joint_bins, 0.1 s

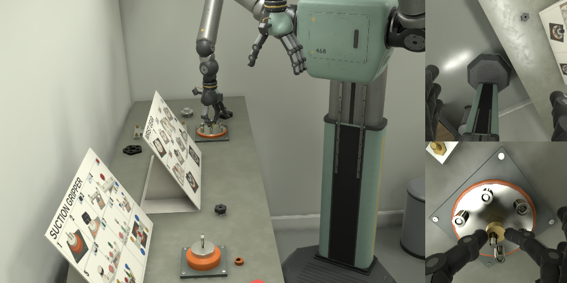R joints 32 123 -95 130 -29 -9 -86, 111 -530 59, -1 -1 -100, -100 5 1, 18, tips 0 -19 144, 23 78 145, 0 17 147, -23 83 143. L joints 148 -4 -121 85 -59 60 -91, 482 -55 451, 0 0 -100, 0 -100 0, 126, tips 0 76 145, 23 -74 147, 0 -74 147, -23 -74 147. Torso joints 820. Base. Camera 1690 546 826, -75 -51 -41, -55 84 -5

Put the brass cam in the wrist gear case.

128 126 127 128 129 127 128 8 128 128 128 128 128 128 128 128 128 128 128 128 128 128 128 128 128 128 128 255 128 128 128 128 128 128 128 128 128 128 128 128 128 128 128 128
